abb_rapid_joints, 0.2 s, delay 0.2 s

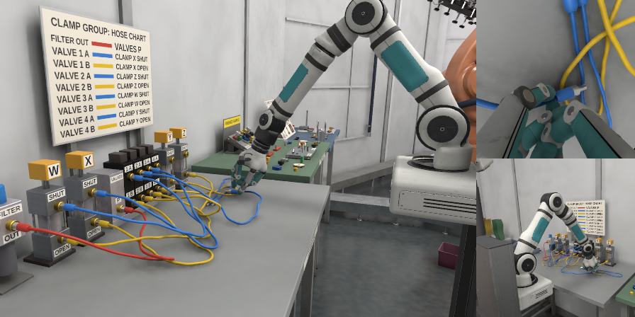R joints 4 30 114 31 15 25, 640 -9 27, 40 10 -91, 50 -86 12, 17, tips 0 -15 149, -20 6 93, 17 23 147, -6 3 148, 12 4 124. Torso joints 670. Base. Camera 160 1069 393, 40 -89 -22, -91 -41 1
MoveAbsJ [4.2,30.3,113.9,31.1,14.6,25.3], vmax, fine, tool0;
g_MoveTo 17.2;
Set_thumb [0.0,-14.9,149.3];
Set_index [-20.0,6.3,93.2];
Set_middle [16.7,23.1,146.9];
Set_ring [-5.8,2.8,147.8];
Set_little [12.5,3.9,123.7];
Set_torso [670.4];
Set_base [0.0,0.0,0.0];

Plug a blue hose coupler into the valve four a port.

g_MoveTo 25.7;
Set_thumb [0.0,-15.0,146.0];
Set_index [-20.0,6.2,93.4];
Set_middle [16.6,23.0,146.9];
Set_ring [-11.9,15.9,150.3];
Set_little [13.0,4.6,122.2];
